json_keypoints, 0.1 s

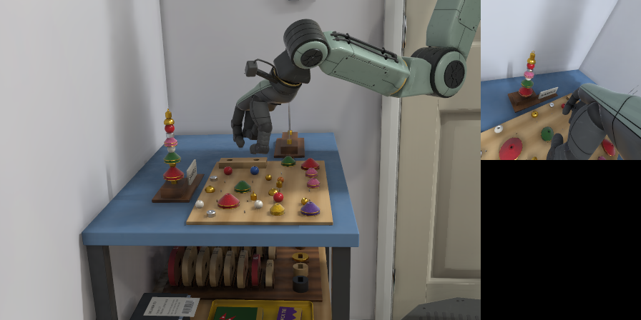R 564 287 855, 16 14 -98, 65 -76 0, 28, tips 22 23 129, 22 89 131, 8 53 89, -13 49 80. Base. Camera 276 1308 1155, 27 -92 -29, -96 -27 -4
{"arm": {"points": [544.0, 270.3, 972.6, 547.7, 305.3, 855.4, 579.3, 268.6, 855.4], "thumb": [21.9, 23.4, 128.9], "index": [21.9, 89.1, 130.6], "middle": [8.1, 52.7, 89.3], "ring": [-13.3, 48.6, 79.7]}, "base": [0.0, 0.0, 0.000]}

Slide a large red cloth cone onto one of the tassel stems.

{"arm": {"points": [547.8, 320.8, 957.9, 550.5, 354.8, 840.2, 581.4, 316.8, 840.2], "thumb": [22.3, 23.1, 129.0], "index": [21.3, 89.9, 130.3], "middle": [8.1, 52.7, 89.4], "ring": [-13.3, 47.9, 80.1]}, "base": [0.1, 0.0, 0.000]}
